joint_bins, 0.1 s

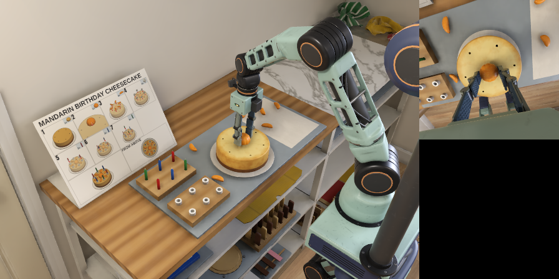R joints -27 27 -39 110 22 51 -23, 479 -37 105, 0 0 -100, 0 -100 0, 48. Torso joints 380. Base. Camera -165 855 1016, 51 -57 -65, -74 -67 1

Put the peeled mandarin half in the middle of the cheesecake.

128 128 128 128 128 127 127 72 128 128 128 128
